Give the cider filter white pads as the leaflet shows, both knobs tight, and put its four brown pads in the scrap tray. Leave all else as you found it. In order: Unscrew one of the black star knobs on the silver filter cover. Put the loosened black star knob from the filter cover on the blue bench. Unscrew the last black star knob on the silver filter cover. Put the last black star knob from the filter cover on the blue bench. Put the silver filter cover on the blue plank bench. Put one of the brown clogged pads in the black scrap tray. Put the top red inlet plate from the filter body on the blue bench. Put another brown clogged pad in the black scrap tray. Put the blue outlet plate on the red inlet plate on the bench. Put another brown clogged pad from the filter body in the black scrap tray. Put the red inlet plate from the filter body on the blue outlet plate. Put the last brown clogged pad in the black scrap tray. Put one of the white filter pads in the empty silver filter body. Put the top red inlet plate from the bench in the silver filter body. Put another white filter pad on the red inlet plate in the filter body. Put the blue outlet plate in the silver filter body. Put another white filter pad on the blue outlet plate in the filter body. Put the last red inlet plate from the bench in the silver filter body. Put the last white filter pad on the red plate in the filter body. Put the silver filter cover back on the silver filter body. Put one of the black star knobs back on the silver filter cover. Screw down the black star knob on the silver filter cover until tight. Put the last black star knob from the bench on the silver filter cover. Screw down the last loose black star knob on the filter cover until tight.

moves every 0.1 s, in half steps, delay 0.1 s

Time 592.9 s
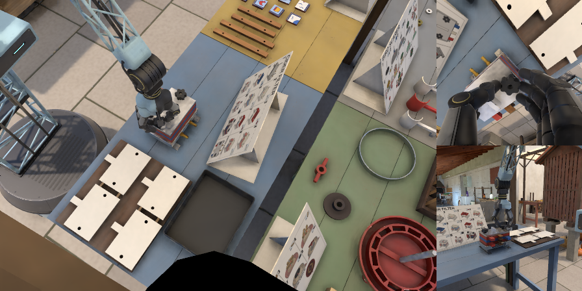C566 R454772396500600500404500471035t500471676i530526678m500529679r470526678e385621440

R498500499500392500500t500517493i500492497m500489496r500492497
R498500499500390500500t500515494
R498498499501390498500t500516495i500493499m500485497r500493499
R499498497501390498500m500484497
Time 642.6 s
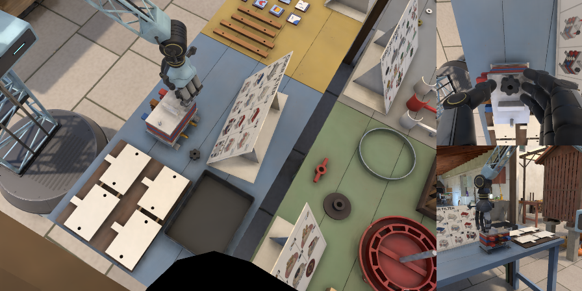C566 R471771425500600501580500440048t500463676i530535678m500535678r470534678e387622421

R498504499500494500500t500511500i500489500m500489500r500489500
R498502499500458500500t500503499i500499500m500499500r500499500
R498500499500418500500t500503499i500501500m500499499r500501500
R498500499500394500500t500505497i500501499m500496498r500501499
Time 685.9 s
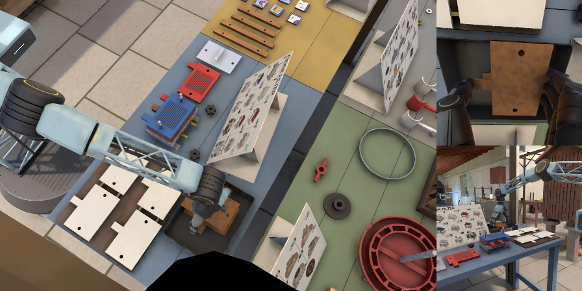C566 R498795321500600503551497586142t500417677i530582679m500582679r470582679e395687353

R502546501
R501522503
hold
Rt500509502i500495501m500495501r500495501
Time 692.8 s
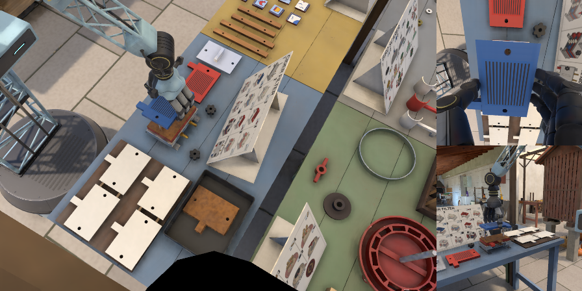C566 R462766410499600500586501449105t500429676i530557678m500557678r470557678e380616406

Rt500518501i500490499
R502498505t500517501m500490499r500491499
R516490529
R533482559
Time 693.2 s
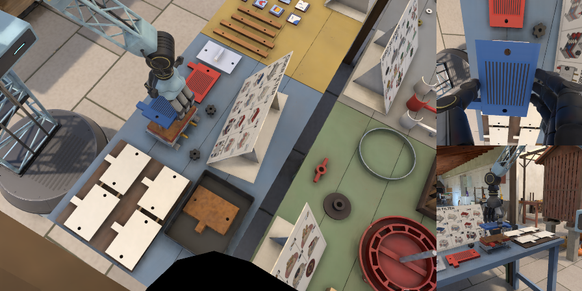C566 R463766411499600500586501448105t500428676i530556678m500556678r470556678e381616407

R549476590t500517501i500492500m500492500r500493500
R557478611499498502500t500516501
R559486618t500515501i500493500r500494500
R558502616m500492500
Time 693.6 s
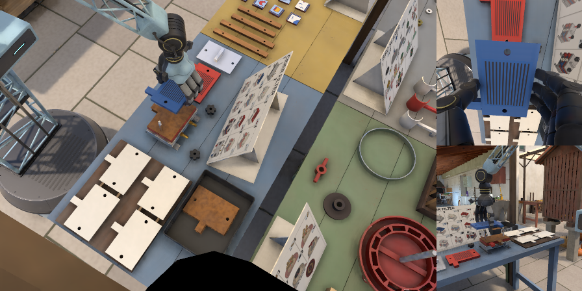C566 R473762429498600500586501449105t500428676i530557678m500556678r470556678e386620418

R551524602498500499500
R545544586e548558544
R538572572500498500500e550568536
R534592557e553576533
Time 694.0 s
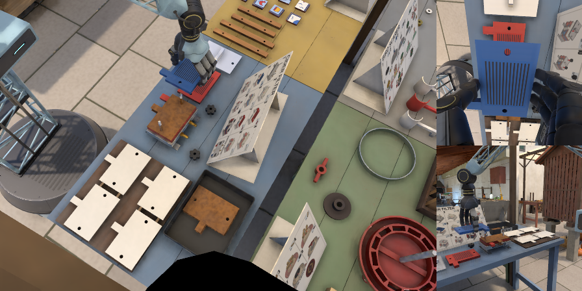C566 R483768449498600499586501449105t500428676i530557678m500556678r470556678e396632428

R524606544e550578531
R518606534e545576527
R509600519e536568518
R505588509e528558510
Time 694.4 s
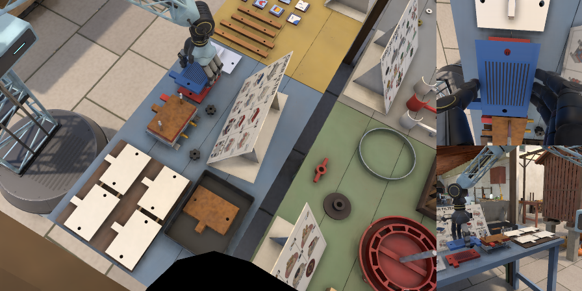C566 R488789458497600499587502450105t500428676i530557678m500556678r470556678e405648434

R500564500e520540505
R499540497e512524503
R499516497e506510501
Re502504501
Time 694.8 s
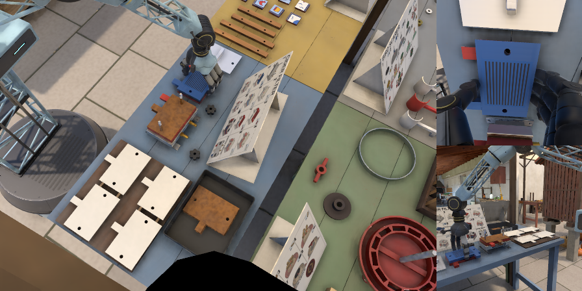C566 R488801459497600499586502450105t500428676i530557678m500556678r470556678e408654434

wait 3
Rt500507501i500496500m500496500r500497500
Rt500501500i500500501m500500501r500500501
R500500500t500499500i500501500m500501500r500501500
R498496499m500501500r500501500
R498474499t500499501i500501500m500501500r500501500
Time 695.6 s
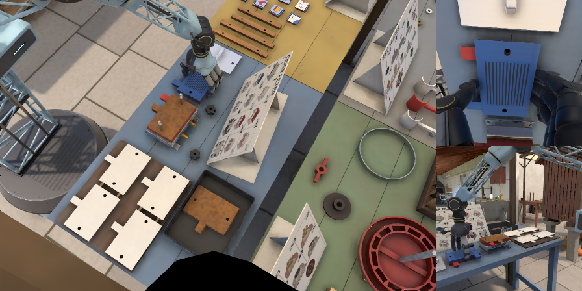C566 R488801459498600500586502450108t500427675i530558678m500558678r470557678e408654434

R494452493t500499500i500501500m500501500r500501500
R483440475t500496500i500505500m500505500r500505500
R467446450i500510500m500510500r500510500
R451454423498500499500t500495500i500513500m500513500r500513500
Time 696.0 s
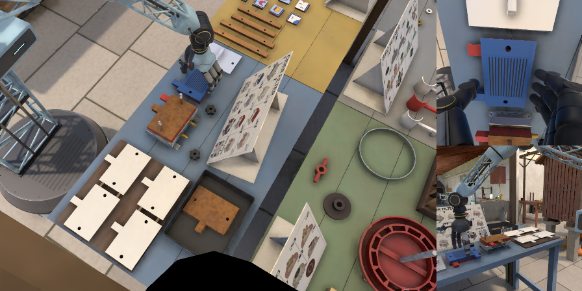C566 R486792456498600499587501450113t500424676i530561678m500560678r470560678e403644431

R439458407499502497500t500495500i500513500m500513500r500513500
R432464397t500493501i500512500m500512500r500512500e455430434
R432468393t500493501i500512500m500512500r500512500
R434472394500500500500t500490500i500510500m500512500r500512500
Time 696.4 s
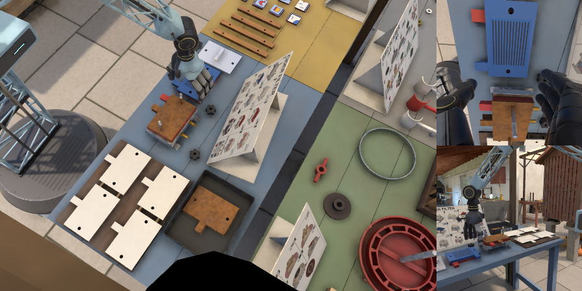C566 R474784437500600499586499449135t500418676i530576678m500576679r470576679e394630419

R438476400t500492500i500507501m500511500r500511500
R444488414500502500500i500508500m500506500
R454504427500502500500t500497500m500504500r500504500
R469524451t500498500r500502500
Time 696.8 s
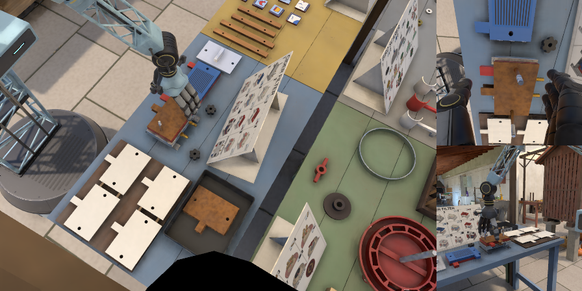C566 R462781418501600499586498449152t500409676i530588679m500589678r470589678e387622410

R483540475
R493544490
R499536497
R500518500
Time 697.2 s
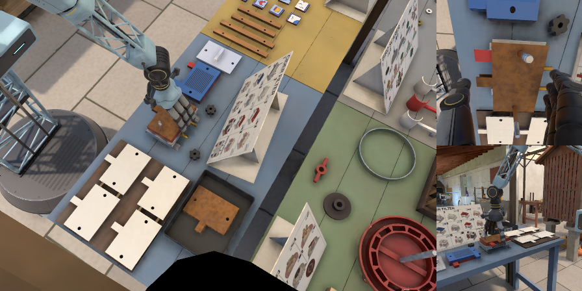C566 R459788413501600499586498448152t500407676i530590678m500590678r470591678e390626408

R499508502
hold
hold
hold
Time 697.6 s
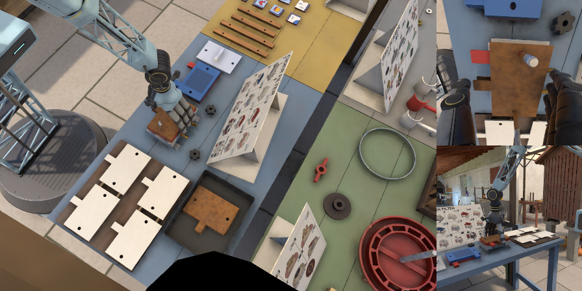C566 R458790413501600499586498448152t500407676i530590678m500590678r470591678e390627408

R501498498t500504500i500497500m500497500r500496500
Rt500507500i500493500m500493500r500493500
Rt500510500i500491500m500490500r500490500
R500498500t500510499i500490499m500490499r500490499
Rt500504501i500501500m500501500r500501500
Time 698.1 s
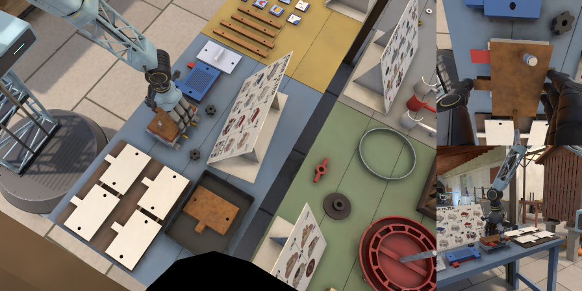C566 R459790413501600499586498448143t500415676i530581678m500581678r470581678e390626408

Rt500502502i500501501m500501501r500502501
Rt500506504i500499502m500499502r500499502
Rt500508503i500495502m500496502r500496502
Ri500496501r500496501
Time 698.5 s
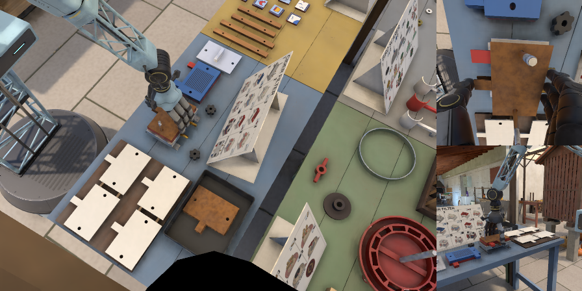C566 R459789413501600499586498448143t500416678i530582679m500582679r470582679e390626408

R500498500t500508502i500495501m500495501r500495501
R500488500
R500474500
R498456499
R498442499
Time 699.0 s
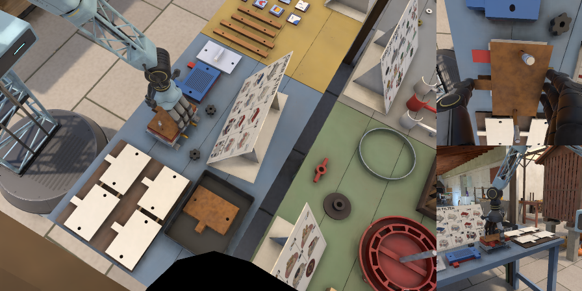C566 R459786413501600499586498448142t500416677i530582679m500582679r470581679e387623408

R500432500
R499434502
R500442500
R500456500
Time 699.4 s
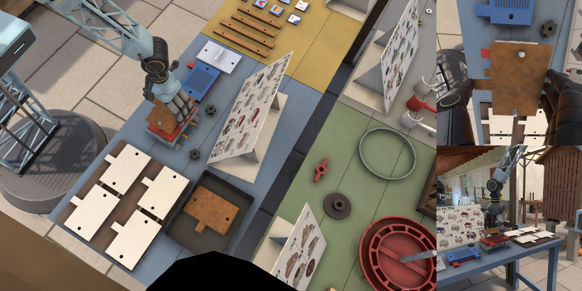C566 R458773413502600499586498448142t500416677i530582679m500582679r470581679e381616408

R500476500
R500490500
hold
R500500500
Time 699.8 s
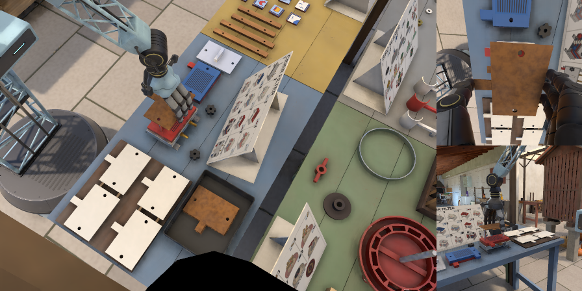C566 R458768413501600499586498448142t500416677i530582679m500582679r470581679e379614408

hold
R504494491500496500500
R511480474500488500500
R522476446500474500500
